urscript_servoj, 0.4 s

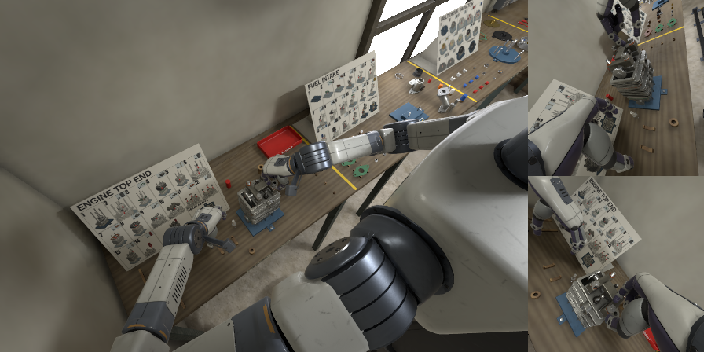R joints 37 15 -73 111 11 -84 53, 419 72 229, 0 -1 -100, 90 44 0, 13, tips 15 27 124, 15 67 125, 6 43 71, -9 40 64, -22 40 57. L joints 19 72 -55 109 72 -29 -19, 417 297 170, 0 0 -100, -67 74 0, 81, tips 15 2 124, 24 -95 125, 6 -95 125, -10 -40 66, -22 -39 59. Torso joints 939. Base. Camera 88 344 950, 44 -31 -84, -58 -82 0
servoj([0.6429, 0.2587, -1.2787, 1.9453, 0.1910, -1.4576, 0.9214]) # right
rq_move(220) # right
set_thumb([0.015, 0.027, 0.124]) # right
set_index([0.015, 0.067, 0.125]) # right
set_middle([0.006, 0.043, 0.071]) # right
set_ring([-0.009, 0.040, 0.064]) # right
set_little([-0.022, 0.040, 0.057]) # right
servoj([0.3399, 1.2578, -0.9666, 1.9047, 1.2641, -0.5083, -0.3396]) # left
rq_move(39) # left
set_thumb([0.015, 0.002, 0.124]) # left
set_index([0.024, -0.095, 0.125]) # left
set_middle([0.006, -0.095, 0.125]) # left
set_ring([-0.010, -0.040, 0.066]) # left
set_little([-0.022, -0.039, 0.059]) # left
set_torso([0.939])
set_base([0.000, 0.000, 0.0000])

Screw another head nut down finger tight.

servoj([0.8202, 0.3865, -1.3477, 1.8838, 0.6901, -1.0780, 0.3377]) # right
rq_move(221) # right
set_middle([0.006, 0.043, 0.073]) # right
set_ring([-0.010, 0.040, 0.066]) # right
set_little([-0.021, 0.039, 0.059]) # right
servoj([0.3404, 1.2573, -0.9666, 1.9037, 1.2654, -0.5088, -0.3409]) # left
rq_move(38) # left
set_thumb([0.015, 0.002, 0.125]) # left
set_ring([-0.010, -0.040, 0.065]) # left
set_little([-0.021, -0.039, 0.060]) # left
set_base([0.000, 0.000, -0.0001])
